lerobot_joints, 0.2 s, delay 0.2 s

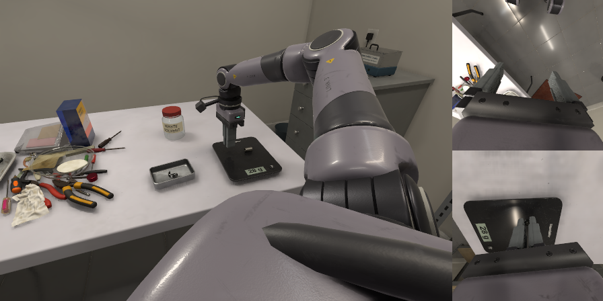R joints -28 110 1 69 -61 71 -74, 368 -643 59, 0 1 -100, 80 -60 0, 11. L joints 111 3 -72 73 -74 113 -103, 403 -6 292, 0 0 -100, 0 100 0, 94. Torso joints 230. Camera 98 -80 434, 37 -75 -55, -89 -45 0
{"right_j1.pos": -28.2, "right_j2.pos": 110.0, "right_j3.pos": 0.9, "right_j4.pos": 68.9, "right_j5.pos": -61.4, "right_j6.pos": 71.4, "right_j7.pos": -74.1, "right_grip.pos": 12, "left_j1.pos": 110.9, "left_j2.pos": 2.7, "left_j3.pos": -72.1, "left_j4.pos": 73.2, "left_j5.pos": -74.0, "left_j6.pos": 113.1, "left_j7.pos": -102.8, "left_grip.pos": 100, "t1.pos": 230.0}

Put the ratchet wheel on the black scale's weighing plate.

{"right_j1.pos": -32.1, "right_j2.pos": 108.4, "right_j3.pos": 2.0, "right_j4.pos": 66.0, "right_j5.pos": -61.1, "right_j6.pos": 69.6, "right_j7.pos": -77.0, "right_grip.pos": 0, "left_j1.pos": 110.9, "left_j2.pos": 2.7, "left_j3.pos": -72.1, "left_j4.pos": 73.2, "left_j5.pos": -74.0, "left_j6.pos": 113.2, "left_j7.pos": -102.8, "left_grip.pos": 100, "t1.pos": 230.0}
